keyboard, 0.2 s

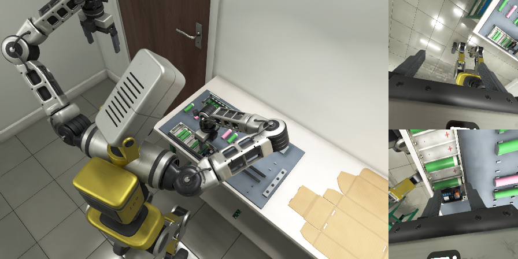R 70 1018 678, 0 100 0, 67 0 74, 49. L -324 628 854, 0 100 0, 90 0 -44, 110. Base. Camera 1076, 1 80 60, 100 -2 0

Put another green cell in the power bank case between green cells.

R> d34 r6 w15 z11
